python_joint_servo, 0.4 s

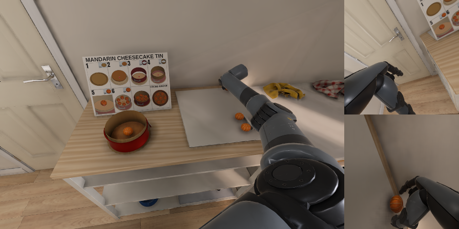R joints 40 61 -29 43 42 -37 -6, 650 -738 37, 3 -53 -85, 99 -12 11, 38, tips 17 9 123, 27 84 125, 6 43 75, -13 40 66. L joints 15 91 -10 119 71 -62 38, 563 381 154, 0 0 -100, -100 0 0, 66, tips 17 11 123, 28 -100 125, 6 -44 75, -13 -40 67. Torso joints 636. Base. Head -28 43. Camera 123 -39 516, 65 -34 -68, -47 -88 0
right.servo_j([0.696, 1.073, -0.502, 0.752, 0.731, -0.637, -0.101])
right.gripper.move(0.038)
right.move_thumb(0.017, 0.009, 0.123)
right.move_index(0.027, 0.084, 0.125)
right.move_middle(0.006, 0.043, 0.075)
right.move_ring(-0.013, 0.040, 0.066)
left.servo_j([0.254, 1.580, -0.178, 2.072, 1.235, -1.085, 0.662])
left.gripper.move(0.066)
left.move_thumb(0.017, 0.011, 0.123)
left.move_index(0.028, -0.100, 0.125)
left.move_middle(0.006, -0.044, 0.075)
left.move_ring(-0.013, -0.040, 0.067)
torso.move(0.636)
base.move(0.000, 0.000, 0.000)
head.move(-0.489, 0.749)

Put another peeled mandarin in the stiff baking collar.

right.gripper.move(0.016)
right.move_thumb(0.017, 0.023, 0.123)
right.move_index(0.026, 0.071, 0.125)
right.move_middle(0.006, 0.044, 0.074)
left.gripper.move(0.067)
left.move_thumb(0.018, 0.010, 0.123)
left.move_index(0.029, -0.103, 0.124)
left.move_middle(0.006, -0.043, 0.075)
head.move(-0.488, 0.750)
